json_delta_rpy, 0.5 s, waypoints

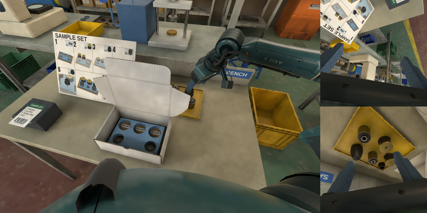R 491 -294 169, 34 12 -93, -32 95 0, 75. L 562 263 456, 60 18 -78, -27 96 1, 110. Base. Head -17 49. Camera 104 -23 549, 63 -20 -75, -30 -96 0

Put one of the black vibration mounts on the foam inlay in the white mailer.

{"right": {"position": {"x": 34.4, "y": 25.3, "z": -28.9}, "rotation": {"roll": 0.4, "pitch": -1.8, "yaw": 1.1}}, "left": {"position": {"x": 0.0, "y": 0.1, "z": 0.3}}, "base": {"forward": 0.0, "left": 0.3, "turn_left": 0.0}}
